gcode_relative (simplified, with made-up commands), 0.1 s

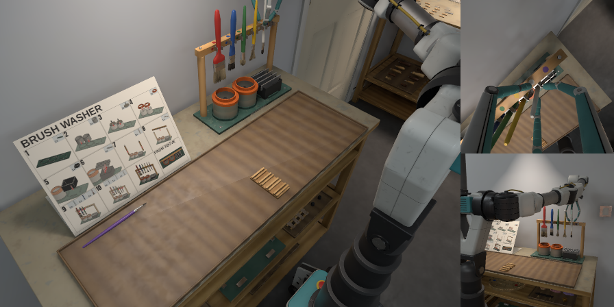R 729 -348 309, 6 1 -100, -96 -27 -6, 29, tips 0 -21 200, 18 11 199, -18 11 199. Base. Camera -29 591 851, 49 -50 -72, -70 -71 2

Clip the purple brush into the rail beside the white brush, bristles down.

G91 G1 X0.3 Y-0.1 Z1.6 A0.0 B0.0 C0.0 S30.1
M100 (thumb) 0.0 -2.5 0.0
M100 (index) 1.5 0.9 0.0
M100 (middle) -1.5 0.9 0.0
